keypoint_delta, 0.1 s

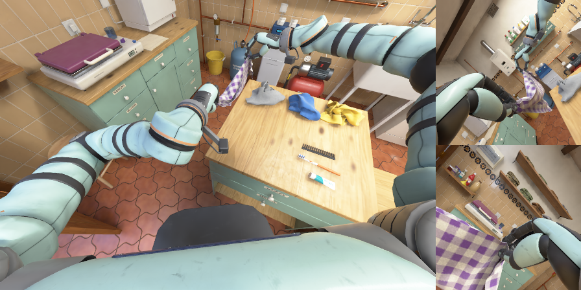R 119 286 566, -47 85 24, -72 -52 45, 0, tips 15 39 102, 20 47 105, 4 43 103. L -8 277 304, 16 81 56, -22 58 -78, 0, tips 14 -41 102, 16 -48 106, 4 -37 101. Base. Head -6 54. Camera 1425, 0 85 53, 100 -1 0

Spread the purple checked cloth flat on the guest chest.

R498495502509503501508505500t501515492i496485493m500497498 L503507500498501497498502497t502484492i500520491m500501499 B500500500
